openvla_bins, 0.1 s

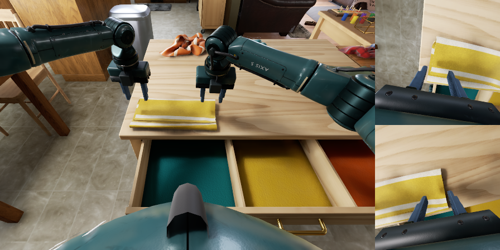R 81 -90 609, 1 50 86, 100 5 -3, 50. L -172 -99 612, 0 63 78, 100 5 -4, 50. Base. Head 0 48. Camera 1280, 0 -67 -74

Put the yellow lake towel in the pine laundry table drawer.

128 128 129 128 128 128 115 128 129 129 128 128 128 116 128 128 128 128 128
